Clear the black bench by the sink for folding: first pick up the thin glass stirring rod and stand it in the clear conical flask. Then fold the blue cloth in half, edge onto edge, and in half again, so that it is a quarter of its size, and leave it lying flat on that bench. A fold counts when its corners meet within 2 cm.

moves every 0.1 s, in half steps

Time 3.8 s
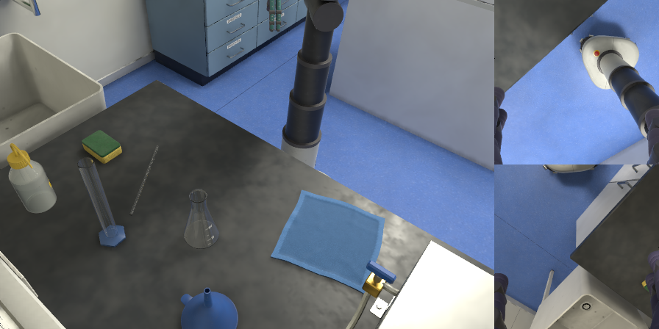C547 R480598539500600500509500400083t500450596i508549597m492549597e517553581 L517617481500600500491500600083t500550596i508451597m492451597e543545521

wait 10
R500502500 L500502500
R500510500e500510500 L500510500e500510500
R500520500e500520500 L500520500e501522502
R500528500e500530500 L500528500e501532502
R500536500e500536500 L500536500e500538500
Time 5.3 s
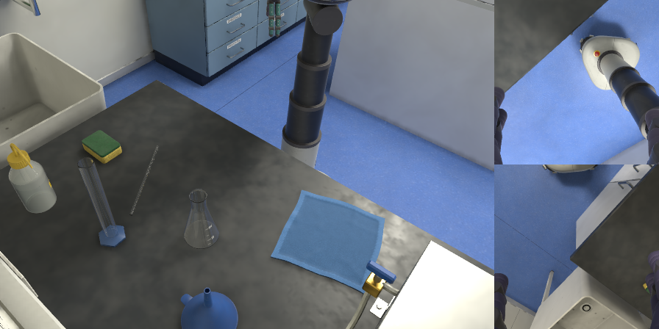C547 R480602539500600500509500400083t500450596i508549597m492549597e517557581 L517621481500600500491500600083t500550596i508451597m492451597e543549521

R501544502e500540500 L501544502e499540498
R501550502e498542501 L501550502e496540495
R500548500e498542501 L502548499e496540495
R502542499e500542500 L502542499e499540498
R502540499e500540500 L500540500e500542500
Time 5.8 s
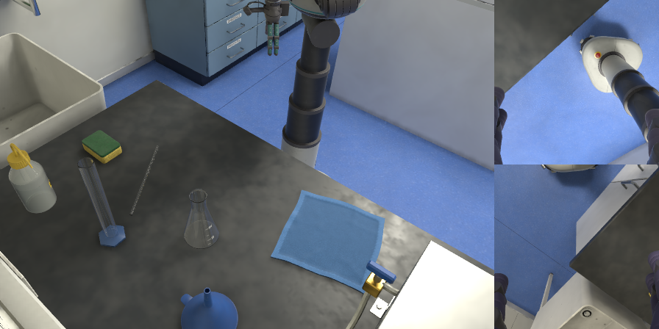C547 R480615539500600500509500400083t500450596i508549597m492549597e517568581 L517634481500600500491500600083t500550596i508451597m492451597e542560520

R501540502e500540500 L500540500e500542500
R500538500e500542500 L500538500e501542502
R500540500e500542500 L500540500e501542502
R500542500e500542500 L500542500e500542500
R500540500e500542500 L501542502e500542500
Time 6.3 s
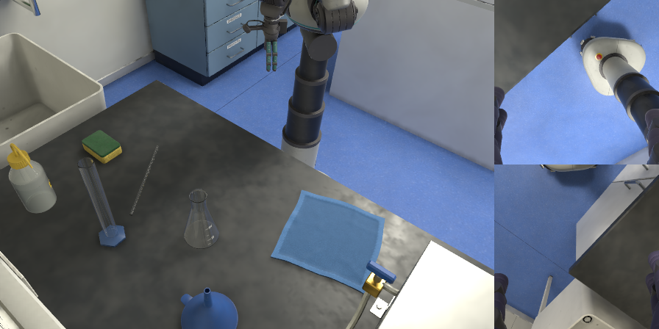C547 R480625539500600500509500400083t500450596i508549597m492549597e517579581 L517644481500600500491500600083t500550596i508451597m492451597e542572520

R500542500e500542500 L501542502e500542500
R501540502e500540500 L500540500e501542502
R501540502e500540500 L500540500e500542500
R500538500e500540500 L500538500e501540502
R500540500e500540500 L500538500e500540500
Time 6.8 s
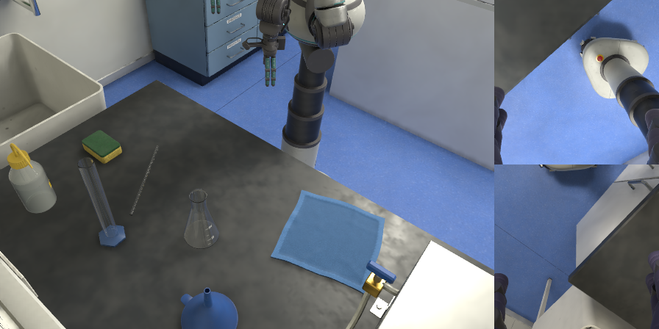C547 R480637539500600500509500400083t500450596i508549597m492549597e517590581 L517656481500600500491500600083t500550596i508451597m492451597e542583520

R502540499e500540500 L502540499e500540500
R502538499e500540500 L502540499e500540500
R500540500e500540500 L500540500e500540500
R500540500e500540500 L500540500e500540500
R500538500e500540500 L501538502e501540502
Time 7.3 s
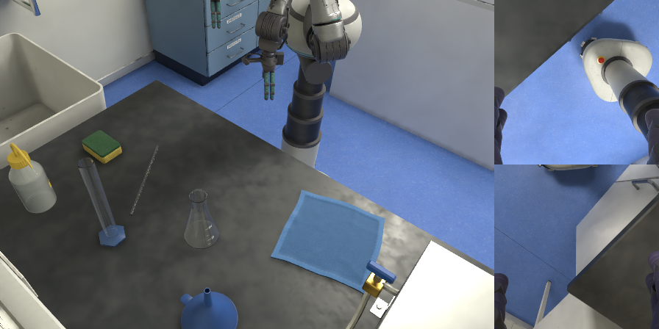C547 R480648539500600500509500400083t500450596i508549597m492549597e517601581 L517667481500600500491500600083t500550596i508451597m492451597e542594520

R500538500e500540500 L501538502e501540502
R501538502e500540500 L500538500e503540500
R501534502e502540499 L500534500e504542502
R500524500e502536499 L500524500e506538505
R500514500e502522499 L500514500e504522505
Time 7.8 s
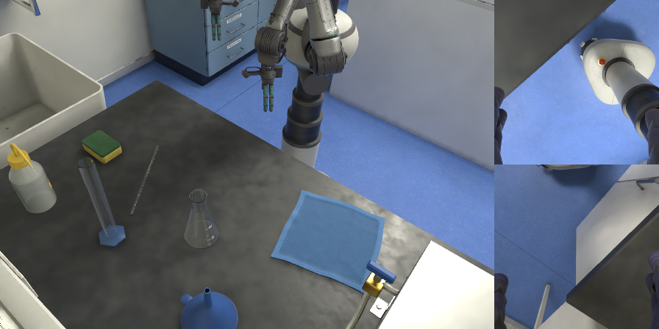C547 R480657539500600500509500400083t500450596i508549597m492549597e517612581 L517676481500600500491500600083t500550596i508451597m492451597e543604521

hold
hold
hold
hold
L490502497497508500500t500498500i500503500m500503500
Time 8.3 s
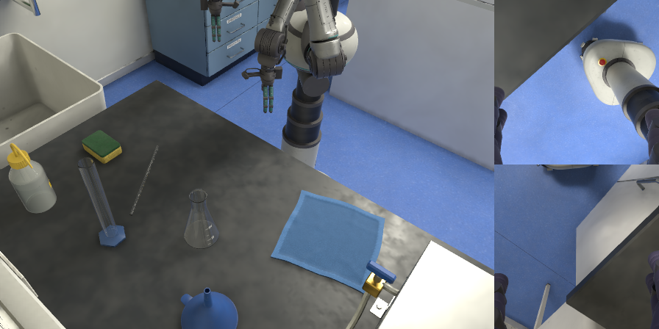C547 R480658539500600500509500400083t500450596i508549597m492549597e517613581 L517677481500600500491500600083t500550596i508451597m492451597e543605521

L479504493496516498500t500494500i500506500m500506500
L463506488493528498500t500491498i500509498m500509498
L447508481489542499500t500490495i500510495m500510495
L432510474485554497500t500490492i500510492m500510492
L421514473482564496500t500491491i500510490m500510490
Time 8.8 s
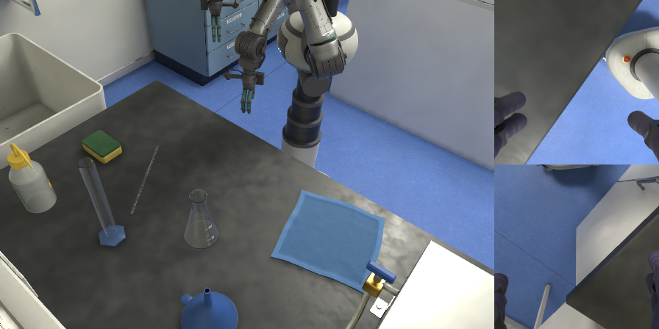C547 R480658539500600500509500400083t500450596i508549597m492549597e517613581 L504679476501599489528510595058t500536591i508466591m492466591e536607516

L414514471482568496500t500491492i500510492m500510492
L413514469482570496500t500491495i500510495m500510495
L413514469481570495500t500491498i500510498m500510498
L413514469479570496500t500491499i500505499m500505499
L413514469480570498500t500492500i500505500m500505500
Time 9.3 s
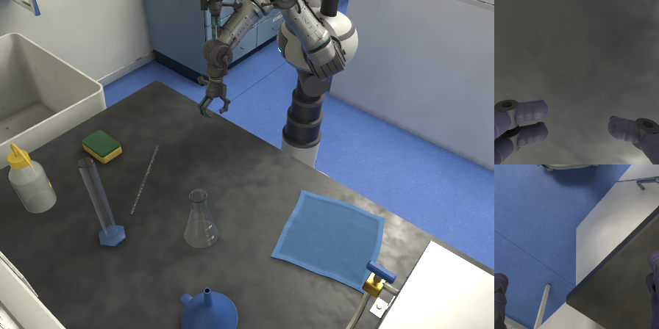C547 R480658539500600500509500400083t500450596i508549597m492549597e517613581 L480683467493596473581521555031t500522584i508479585m492479585e523613508

L414514471482568496500t500497499i500501499m500501499
L414514471482568496500t500494497i500505498m500505498
L414516471482570496500t500502500i500502500m500502500
L415516470482568496500t500500501
L420518469482562496500t500498500i500503500m500503500
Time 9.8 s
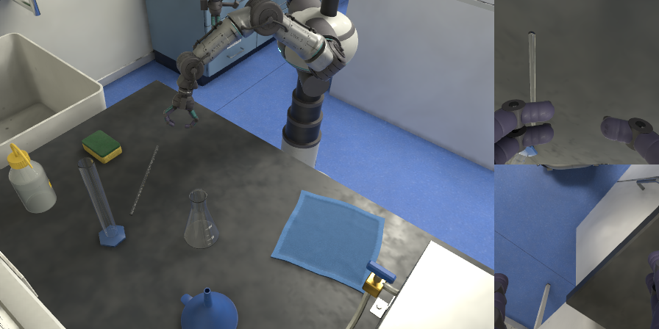C547 R480658539500600500509500400083t500450596i508549597m492549597e517613581 L456687459477592467597521493025t500519584i508483584m492483584e513624496

L428522473485552497500t500490496i500509497m500509497
L439528477489540499500t500499500i500501500m500501500
L452534481493526501500t500503501i500497501m500497501
L462538484496514501500t500505502
L471538489
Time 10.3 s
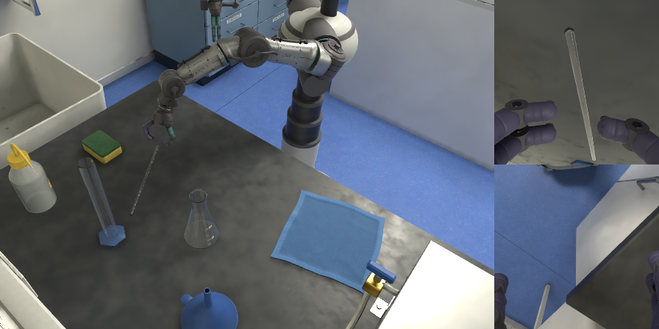C547 R480658539500600500509500400083t500450596i508549597m492549597e517613581 L442696453470590467592518465023t500518584i508483584m492483584e506641487

L479532493500502500500
L486524495
L492514496
L496506498
hold
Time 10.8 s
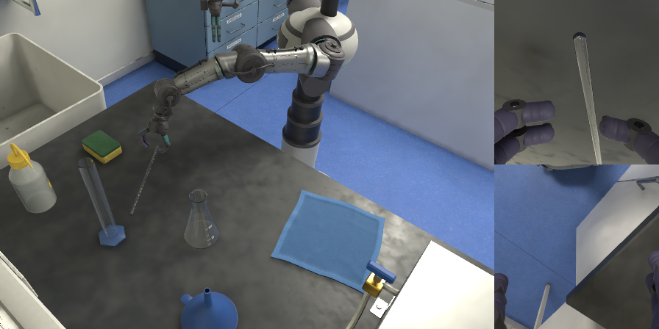C547 R480658539500600500509500400083t500450596i508549597m492549597e517613581 L439701452470590468592518465024t500518584i508483584m492483584e504652485

L501500502
hold
hold
L500500500
L498504501497502500500
L497508502496504498500
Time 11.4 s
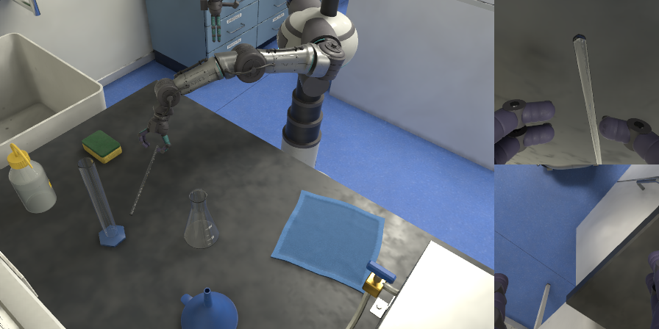C547 R480658539500600500509500400083t500450596i508549597m492549597e517613581 L439701453469589467592518464024t500518584i508483584m492483584e503652486

L497510502495506496500
L497508502496506498500
L500510503499504498500
L500510503499502498500
L500510500
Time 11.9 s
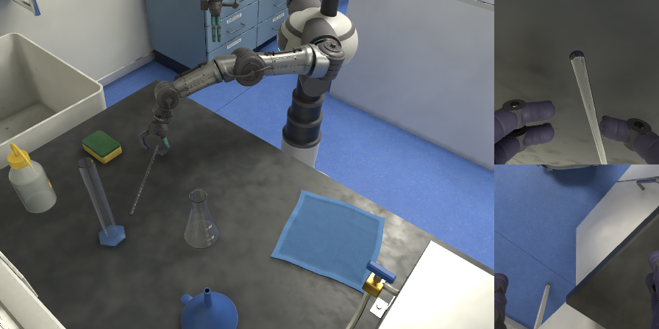C547 R480658539500600500509500400083t500450596i508549597m492549597e517613581 L439704453470589466590515460024t500518584i508483584m492483584e503655486

L500510500
L500510500
L500510500
L500512500
L500510500
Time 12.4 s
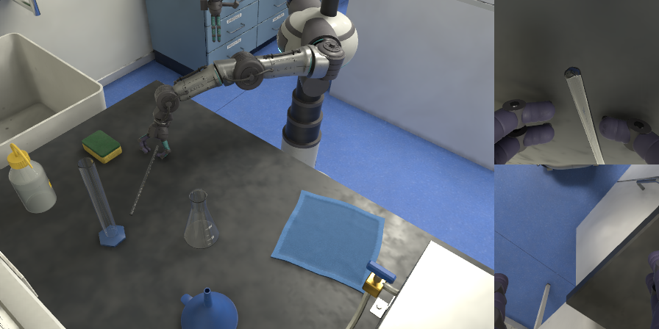C547 R480658539500600500509500400083t500450596i508549597m492549597e517613581 L438707453470589466590515460024t500518583i508483584m492483584e503658486

L500498500t500500501
L500498500
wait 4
Lt500499500i500501500m500501500
Lt500496500i500504500m500504500
L501502502t500495500i500505500m500505500
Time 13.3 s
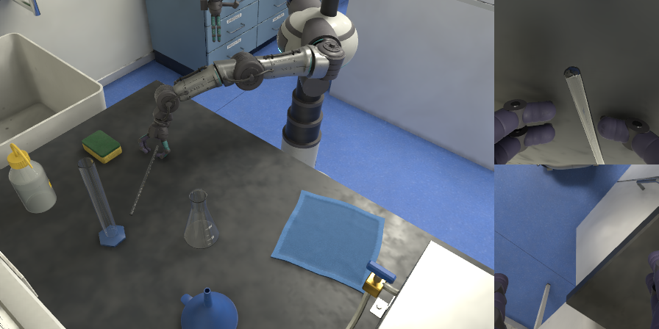C547 R480658539500600500509500400083t500450596i508549597m492549597e517613581 L438707453470589466590515460021t500517584i508484584m492484584e503658486

Li500505500m500505500
L500500500i500505500m500505500
Lt500498500i500505500m500505500
Lt500498500i500505500m500505500
Lt500497500i500505500m500505500
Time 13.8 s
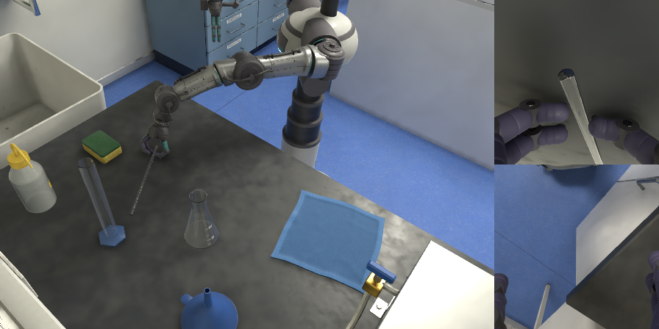C547 R480658539500600500509500400083t500450596i508549597m492549597e517613581 L439707453470589466590515460009t500512584i508491584m492491585e503658486

Lt500496500i500505500m500505500
Lt500501500i500500501m500505500
Lt500501500m500503500
Lt500498499i500502500m500501499
Lt500494497i500504498m500502498
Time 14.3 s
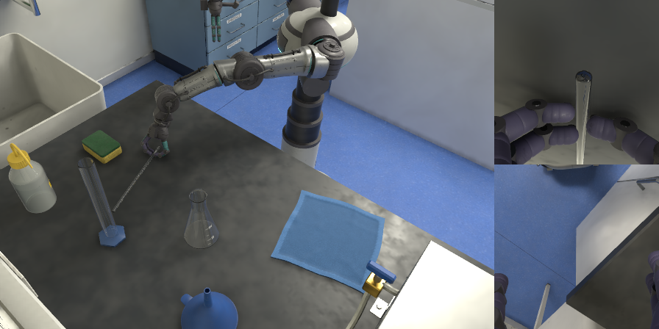C547 R480658539500600500509500400083t500450596i508549597m492549597e517613581 L439707453470589466590515460005t500511584i508493584m492497585e503658486

Lt500493496i500506497m500503497
Lt500495498i500504499m500503499
Lm500501500
Lt500499499i500503499m500499501
L500502500
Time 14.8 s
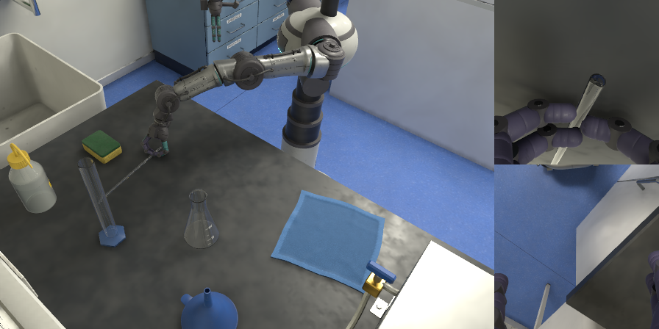C547 R480658539500600500509500400083t500450596i508549597m492549597e517613581 L439707453470589466590515460000t500508583i508494584m492499583e503658486

hold
Lt500497499i500503499m500500501
Lt500496499i500504499m500501500
hold
Lt500495497i500505498m500502499
